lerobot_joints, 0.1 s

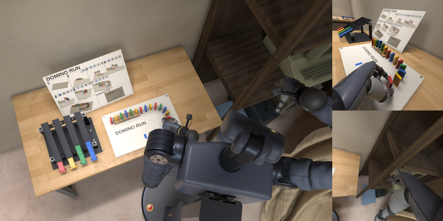R joints 4 136 43 133 119 -65 66, 350 -176 586, 0 0 -100, 100 0 0, 96, tips 15 -12 123, 21 106 124, 4 106 125, -13 107 122, -28 104 102. L joints -14 3 -31 94 -60 -86 156, 387 205 29, 68 15 -71, 21 -98 -1, 14, tips 14 -27 124, 15 -67 125, 6 -45 62, -10 -42 56, -22 -42 51. Torso joints 815. Base. Camera -185 245 1470, 39 -1 -92, 19 -98 9
{"right_j1.pos": 4.2, "right_j2.pos": 136.1, "right_j3.pos": 42.6, "right_j4.pos": 132.9, "right_j5.pos": 119.0, "right_j6.pos": -65.5, "right_j7.pos": 65.7, "right_grip.pos": 100, "right_thumb_x.pos": 15.0, "right_thumb_y.pos": -12.1, "right_thumb_z.pos": 123.1, "right_index_x.pos": 21.1, "right_index_y.pos": 105.7, "right_index_z.pos": 124.2, "right_middle_x.pos": 3.9, "right_middle_y.pos": 106.3, "right_middle_z.pos": 125.3, "right_ring_x.pos": -12.5, "right_ring_y.pos": 106.7, "right_ring_z.pos": 121.6, "right_little_x.pos": -28.2, "right_little_y.pos": 104.4, "right_little_z.pos": 102.2, "left_j1.pos": -13.7, "left_j2.pos": 2.9, "left_j3.pos": -31.2, "left_j4.pos": 94.3, "left_j5.pos": -60.5, "left_j6.pos": -86.1, "left_j7.pos": 156.0, "left_grip.pos": 15, "left_thumb_x.pos": 13.9, "left_thumb_y.pos": -27.0, "left_thumb_z.pos": 124.1, "left_index_x.pos": 15.0, "left_index_y.pos": -67.0, "left_index_z.pos": 125.5, "left_middle_x.pos": 6.3, "left_middle_y.pos": -45.3, "left_middle_z.pos": 62.3, "left_ring_x.pos": -10.2, "left_ring_y.pos": -42.0, "left_ring_z.pos": 55.8, "left_little_x.pos": -22.1, "left_little_y.pos": -41.6, "left_little_z.pos": 50.8, "t1.pos": 814.7, "forward.pos": 0.0, "left.pos": 0.0, "turn_left.pos": 0.0}

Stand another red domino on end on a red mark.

{"right_j1.pos": 4.2, "right_j2.pos": 136.1, "right_j3.pos": 42.6, "right_j4.pos": 132.9, "right_j5.pos": 119.0, "right_j6.pos": -65.5, "right_j7.pos": 65.7, "right_grip.pos": 100, "right_thumb_x.pos": 14.9, "right_thumb_y.pos": -12.0, "right_thumb_z.pos": 123.1, "right_index_x.pos": 21.1, "right_index_y.pos": 105.6, "right_index_z.pos": 124.3, "right_middle_x.pos": 3.9, "right_middle_y.pos": 106.3, "right_middle_z.pos": 125.3, "right_ring_x.pos": -12.6, "right_ring_y.pos": 106.7, "right_ring_z.pos": 121.6, "right_little_x.pos": -28.2, "right_little_y.pos": 104.3, "right_little_z.pos": 102.2, "left_j1.pos": -13.8, "left_j2.pos": 3.0, "left_j3.pos": -31.2, "left_j4.pos": 94.4, "left_j5.pos": -60.5, "left_j6.pos": -86.1, "left_j7.pos": 156.0, "left_grip.pos": 23, "left_thumb_x.pos": 14.8, "left_thumb_y.pos": -21.0, "left_thumb_z.pos": 124.2, "left_index_x.pos": 15.0, "left_index_y.pos": -73.1, "left_index_z.pos": 125.5, "left_middle_x.pos": 6.3, "left_middle_y.pos": -44.3, "left_middle_z.pos": 66.8, "left_ring_x.pos": -10.2, "left_ring_y.pos": -41.0, "left_ring_z.pos": 59.8, "left_little_x.pos": -21.6, "left_little_y.pos": -39.6, "left_little_z.pos": 52.8, "t1.pos": 814.7, "forward.pos": 0.0, "left.pos": 0.1, "turn_left.pos": 0.0}
